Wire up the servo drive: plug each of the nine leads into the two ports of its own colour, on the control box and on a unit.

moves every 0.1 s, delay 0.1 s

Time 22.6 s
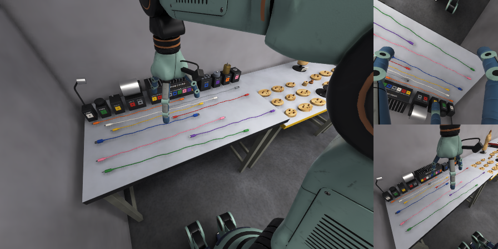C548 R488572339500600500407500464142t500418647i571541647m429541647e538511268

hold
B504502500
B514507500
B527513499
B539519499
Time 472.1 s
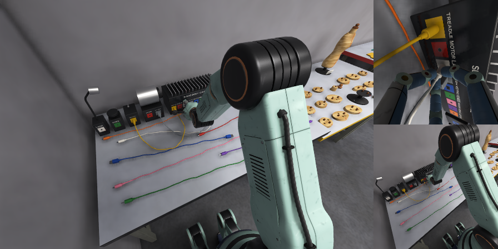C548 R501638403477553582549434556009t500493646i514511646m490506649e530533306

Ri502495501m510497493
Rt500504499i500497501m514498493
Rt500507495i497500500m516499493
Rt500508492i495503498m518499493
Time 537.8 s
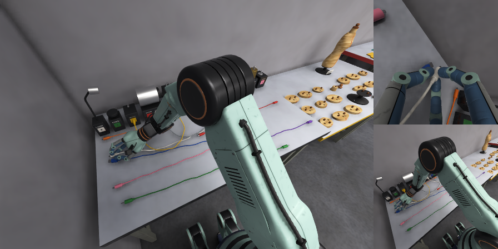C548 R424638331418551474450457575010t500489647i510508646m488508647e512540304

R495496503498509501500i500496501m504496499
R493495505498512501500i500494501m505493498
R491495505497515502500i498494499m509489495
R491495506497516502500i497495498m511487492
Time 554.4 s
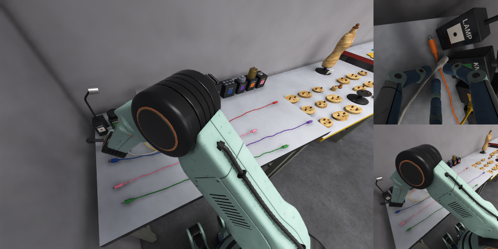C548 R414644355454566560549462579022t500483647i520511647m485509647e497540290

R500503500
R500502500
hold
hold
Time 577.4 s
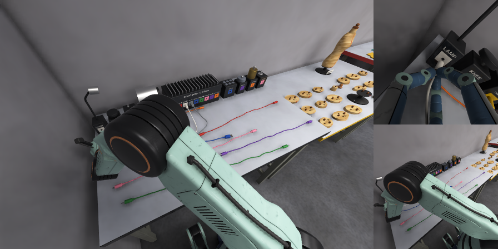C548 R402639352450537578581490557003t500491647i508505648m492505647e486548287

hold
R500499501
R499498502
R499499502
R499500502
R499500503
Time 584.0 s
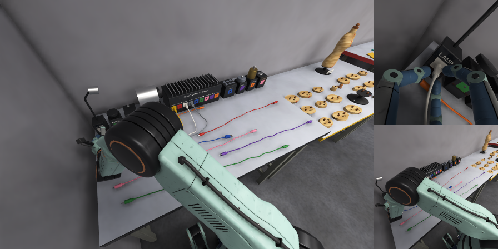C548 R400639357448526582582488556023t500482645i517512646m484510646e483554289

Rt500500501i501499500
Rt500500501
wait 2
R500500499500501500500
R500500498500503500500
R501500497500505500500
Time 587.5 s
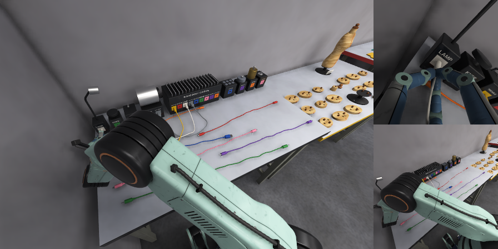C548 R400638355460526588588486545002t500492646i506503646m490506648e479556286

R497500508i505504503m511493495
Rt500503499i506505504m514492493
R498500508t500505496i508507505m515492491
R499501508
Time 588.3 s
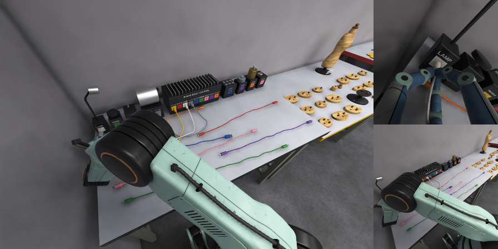C548 R400638356460526588588486545002t500490647i507502645m492504647e479556286

R496503506t500506497i500505503m504499497
R496502506t500508496i499505503m506497496
R496501507t500508496i501505504m509495495
Rt500508496m513493494
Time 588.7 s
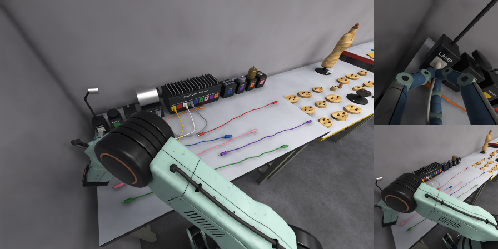C548 R399638356460526588588486545002t500492647i504503645m490506647e479557286

R498500508
hold
R499501508
R499502508
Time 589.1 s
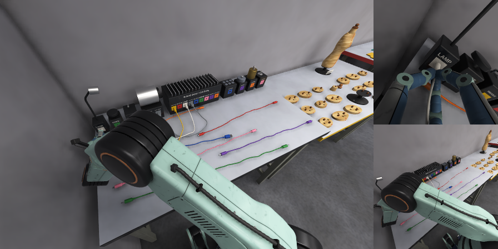C548 R399638356460526588588486545000t500493646i503503645m489506648e479556286

R499503508
R498504509t500499500i507502503m506497497
R498505509i510503504m509495496
R497505508i513505505m512494494
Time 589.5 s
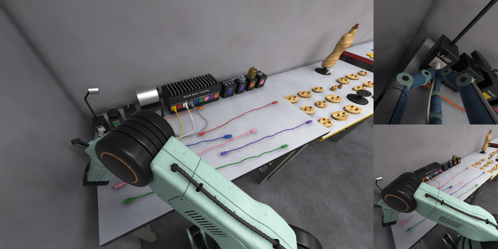C548 R399638356460526588588486545000t500492647i504503645m489506648e479556287

R496503507t500502500i515508507m515493493
R495501507t500505499m516493492
R496500508t500507498i511508507m516492491
R496499509
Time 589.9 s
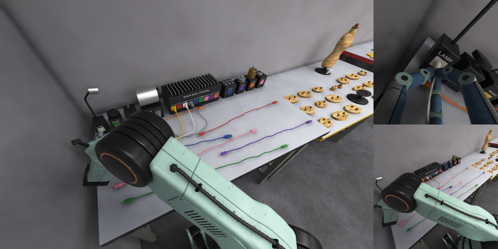C548 R399638356460526588588486545002t500490648i507502644m493505647e479557286

hold
R497500509t500502498i500502504m500497499
Rt500503497i498502503m500496498
Rt500505495i497502502m501495497
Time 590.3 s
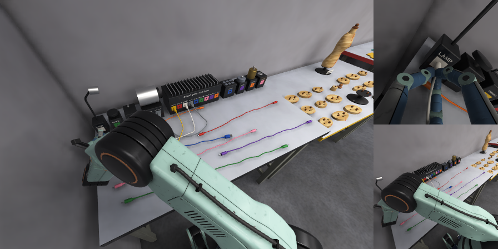C548 R399638356460526588588486545001t500490648i506502644m492505648e479556286

Rt500507495i500504504m506495495
Rt500508495i504506505m511494494
Rt500508497i509508507m516494493
hold
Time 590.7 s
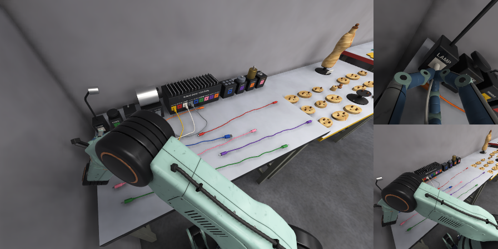C548 R399638357460526588588486545000t500492645i501501644m487504647e479556287

R498503506
R499502504t500499502i508503504
R500502503i512505505
R500502501t500498502i517507506
R500502501t500500501i519509508
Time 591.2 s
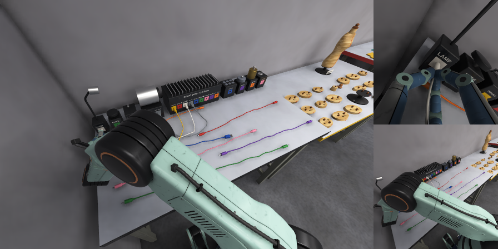C548 R400638356460526588588486545000t500491647i503501644m490505648e479556286

Rt500504499i519512508m511494494
Rt500507496i515512507m508495496
hold
Rt500503498i491496497
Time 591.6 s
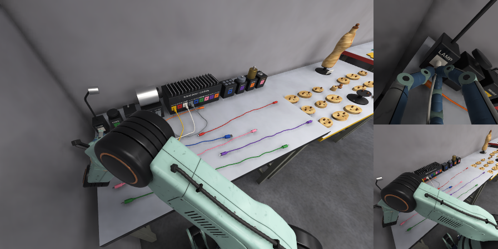C548 R400639356460526588588486545008t500490648i516508650m496506646e479556286

Rt500490499i501501497m493504500
Rt500489498i504502498m491505500
Rt500489497i506504498
Rt500494500i502501498m492504500
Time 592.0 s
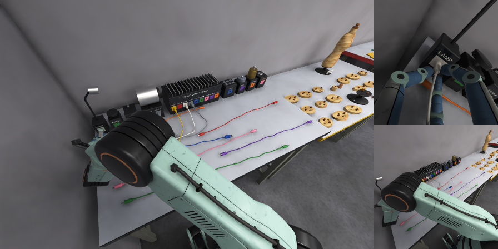C548 R400638356460526588588486545017t500483647i518510649m492508646e479556286

Rt500501501m497500500
Rt500504502m499498501
hold
Rt500502500
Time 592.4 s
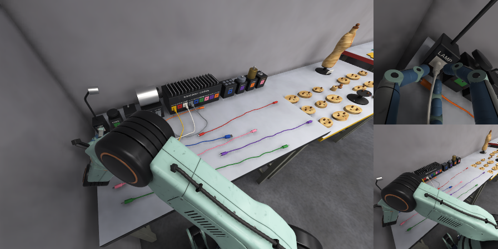C548 R400638356460526588588486544024t500480647i520512647m486510646e479556286

Rm501499500
hold
Rm500499500
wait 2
Rt500499500m497502500
hold
Rt500499500
hold
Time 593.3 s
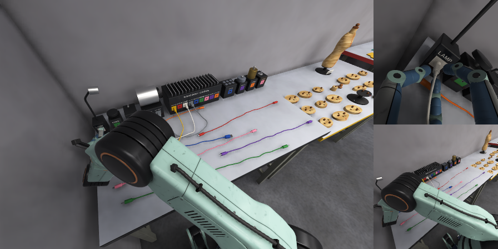C548 R400638356460526588588486545024t500482647i520512647m485509647e479556286

hold
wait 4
R502495499
R505490498
R508481494
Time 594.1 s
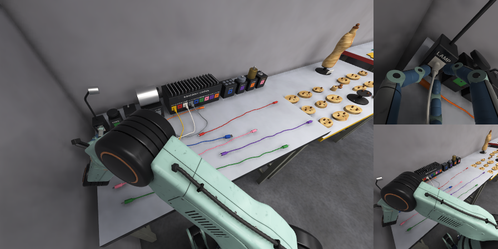C548 R400637356460526588588486545025t500481647i520512647m484510647e480555286

R511473491
R520471490499498498500
R528474492498495496500
R531480497497491494500
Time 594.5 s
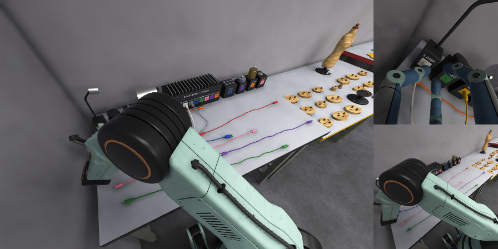C548 R407626352458527586587485547025t500481647i520512647m484510647e487545283

R531486500496488492500
R532490503496487490500
R532491505496486490500
R530493506495487491500
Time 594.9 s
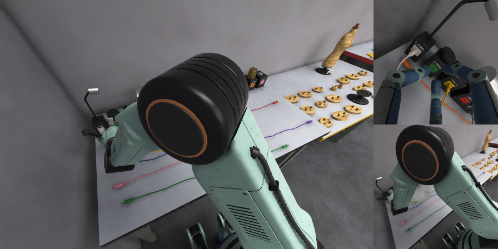C548 R421620352447537576575478563025t500481647i520512647m484510647e503531283

R531494506495487490500
R530494505495486490500
R530494505496486491500
R530496506497487492500
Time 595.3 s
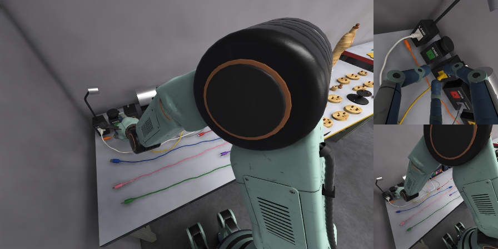C548 R434618353439550561556473578025t500481647i520512647m484510647e518522283

R529498507498488493500
R529499507500487495500
R532500507502486497500
R534500505502485497500
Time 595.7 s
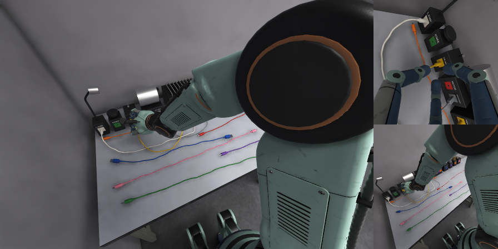C548 R447617356433556549538469587025t500481647i520512647m484510647e528518281

R538500503502484497500
R542502503502483497500
R541503505501483497500
R540504506501483497500
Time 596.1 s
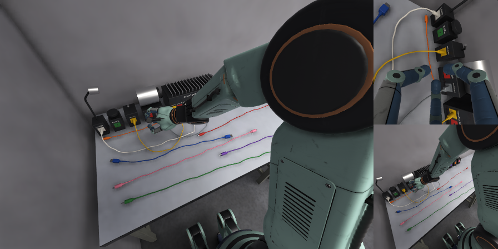C548 R464617358425558534515465593025t500481647i520512647m484510647e535517282

R538504506502482497500
R538504506502482497500
R541505506502483497500
R540506507502483497500
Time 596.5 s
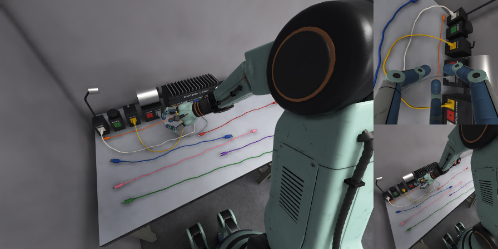C548 R482619360422561515489463592025t500481647i520511647m484510647e539519288

R540507508502483498500
R541508509502483498500
R543511509501482498500
R544514508501482499500
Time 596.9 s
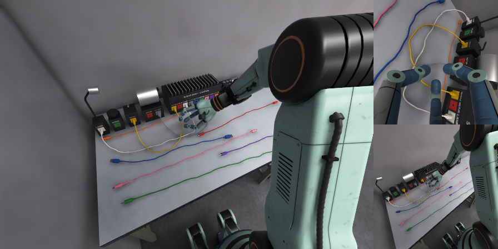C548 R501622363423563497465461585025t500481647i520511647m484510647e544524298

R544516508501483499500
R540519507500483499500
R532523507500483499500
R522525506500485499500
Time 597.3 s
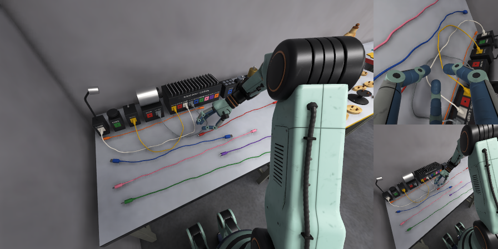C548 R520630365427565478444462574025t500481647i520511647m484510647e552534310

R508524502501490499500
R500521499501494500500
R497515499
R498510500
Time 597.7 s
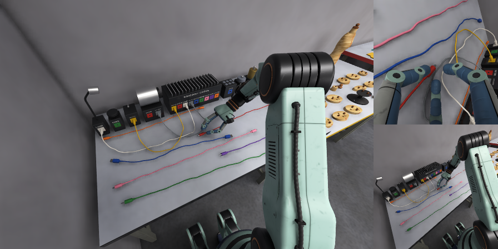C548 R524639365431565468434462565025t500481647i520512647m484510647e554543319

hold
hold
hold
R500500501
R501500502
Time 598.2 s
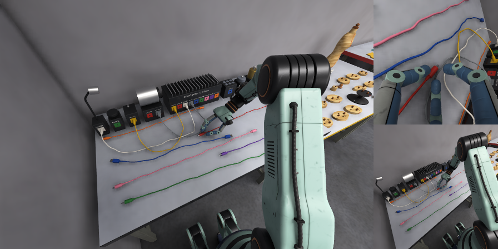C548 R523641366431565469434462565025t500481647i520512647m484510647e554544320

R501501503500499499500
R501502504
R502503505500499500500
R503504505500499500500
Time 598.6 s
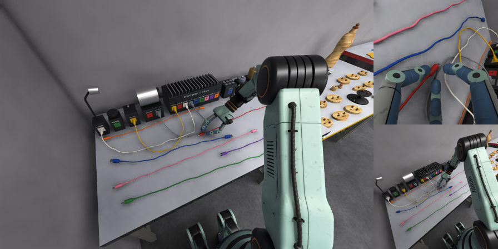C548 R524642367432566468433462564025t500481647i520512647m484510647e554545321

R503506503
R501507502500499500500
R499507500
R497505498
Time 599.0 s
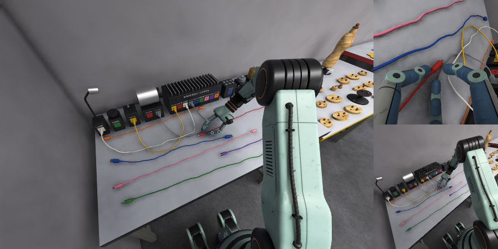C548 R525644368432566467433462563025t500481647i520512647m484510647e555548323

R495503497
R494501497
R493501496t500498501
R492501496t500497501
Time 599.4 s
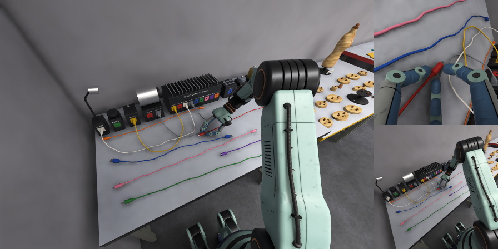C548 R523645367432566467432462563024t500482646i520512647m484510647e554548323

R493501497t500495501
R495501498t500494502
R496500499t500493502
hold
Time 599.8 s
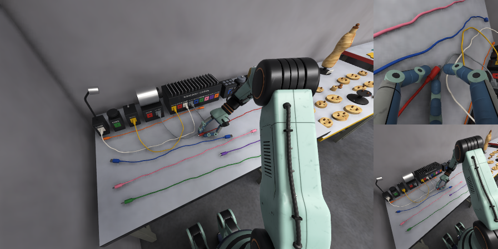C548 R520645366432566467432462563025t500481646i520512647m484510647e552547322

R498501500t500495502
Rt500497502
Rt500498502
Rt500500502
Rt500504501m505497500
Rt500508500
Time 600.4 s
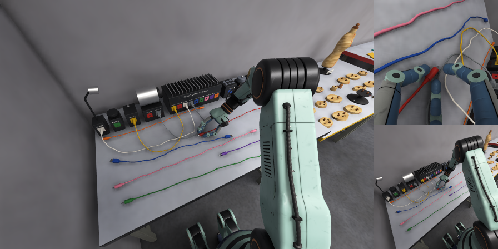C548 R520645366432566467432462563025t500480647i520512647m484510647e552547322

Rt500509498
Rt500508497
Rt500504497m502497499
Rt500500497m503495498
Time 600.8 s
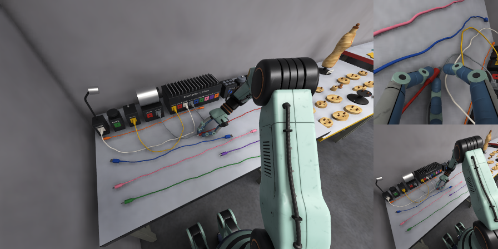C548 R520645366432566467432462563018t500488647i520512647m487509648e552547322

Rt500495498m505493497
Rt500493499m506491496
Rt500493500m507492495
Rt500496502
